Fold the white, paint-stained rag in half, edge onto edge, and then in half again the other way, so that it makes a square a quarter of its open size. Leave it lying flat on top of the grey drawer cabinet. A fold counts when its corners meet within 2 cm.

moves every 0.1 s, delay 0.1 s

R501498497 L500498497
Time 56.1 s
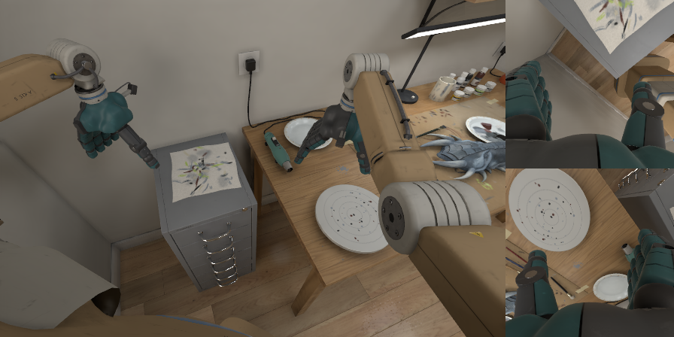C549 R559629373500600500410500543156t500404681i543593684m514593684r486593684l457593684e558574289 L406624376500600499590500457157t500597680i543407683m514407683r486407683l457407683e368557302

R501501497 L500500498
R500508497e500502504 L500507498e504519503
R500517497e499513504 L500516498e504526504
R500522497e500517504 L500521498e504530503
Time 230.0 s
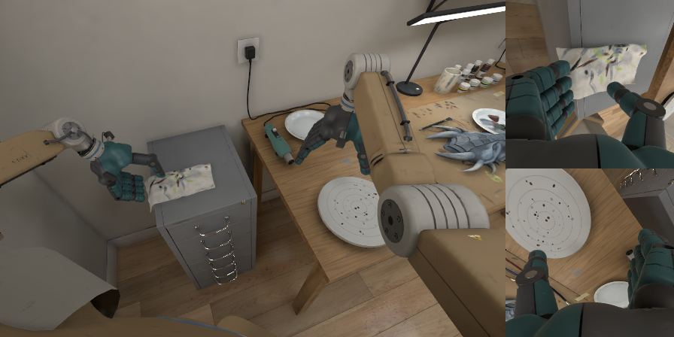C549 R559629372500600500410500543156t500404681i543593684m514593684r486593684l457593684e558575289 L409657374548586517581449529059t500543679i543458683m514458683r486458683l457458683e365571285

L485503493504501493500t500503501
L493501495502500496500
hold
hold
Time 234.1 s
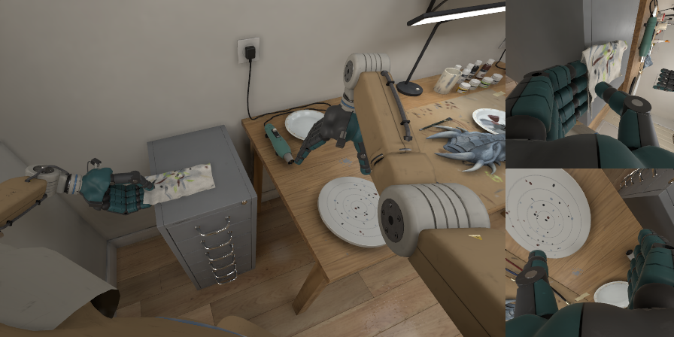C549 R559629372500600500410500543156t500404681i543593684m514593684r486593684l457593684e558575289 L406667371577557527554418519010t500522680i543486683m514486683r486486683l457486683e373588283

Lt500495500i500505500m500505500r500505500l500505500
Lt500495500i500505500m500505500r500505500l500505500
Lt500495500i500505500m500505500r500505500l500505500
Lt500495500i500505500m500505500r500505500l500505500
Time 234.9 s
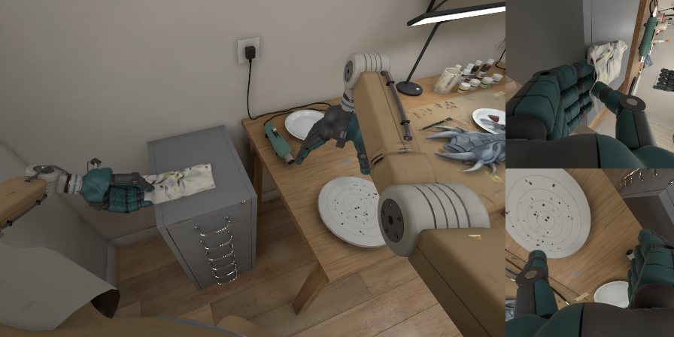C549 R559629372500600500410500543156t500404681i543593684m514593684r486593684l457593684e558575289 L406667371577557527554418519000t500516681i543494684m514494684r486494684l457494684e373588282

L506487501498500505500t500474487i500512495m500512495r500512495l500512495
L511478502496500510500
L518471502495500514500
L522468502494500516500
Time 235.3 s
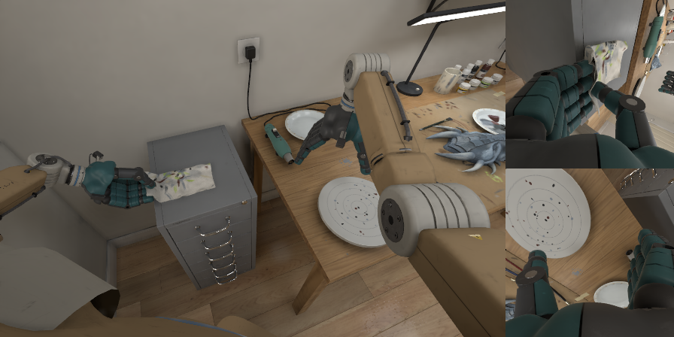C549 R559629372500600500410500543156t500404681i543593684m514593684r486593684l457593684e558575289 L411660373569569524565427523000t500515681i543495684m514495684r486495684l457495684e367579281

L523469504494501517500
L522473505494501516500
L521476505494501516500
L522478506494501517500
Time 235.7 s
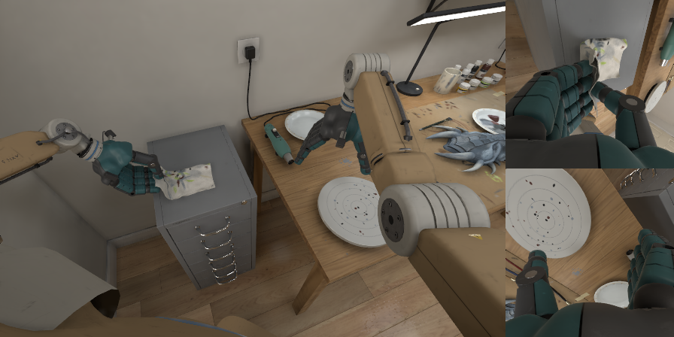C549 R559629372500600500410500543156t500404681i543593684m514593684r486593684l457593684e558574289 L421648375546588515583452527000t500515681i543495684m514495684r486495684l457495684e364569287

L523481507494501517500
L523485506494501517500
L523489505494501516500
L523492505494500515500
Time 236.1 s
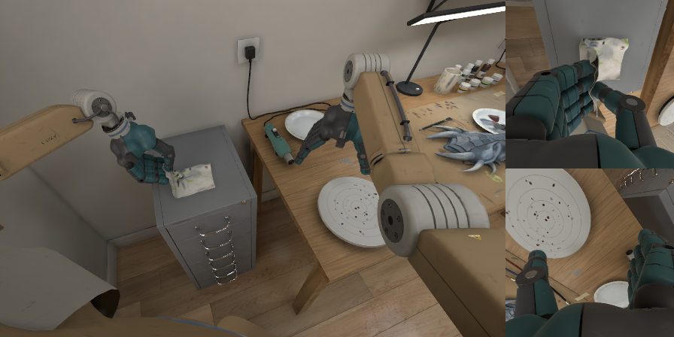C549 R558629372500600500410500543156t500404681i543593684m514593684r486593684l457593684e558575289 L429643378525596509592473529000t500515681i543495684m514495684r486495684l457495684e374578298

L521495504495500513500
L517497502496501510500
L509498499497501506500
L503498498
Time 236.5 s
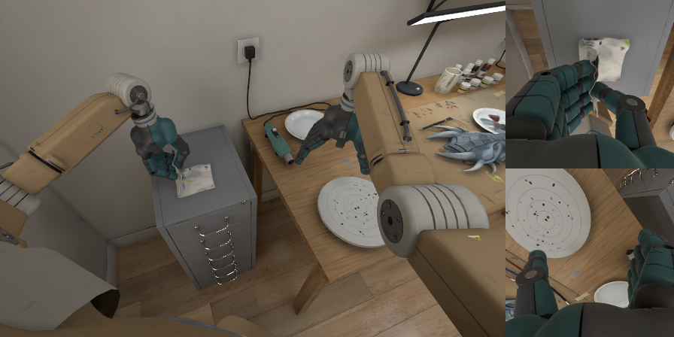C549 R558629372500600500410500543156t500404681i543593684m514593684r486593684l457593684e557575289 L435642379510599503595490530000t500515681i543495684m514495684r486495684l457495684e387589306

L501499498500500500500
hold
hold
hold
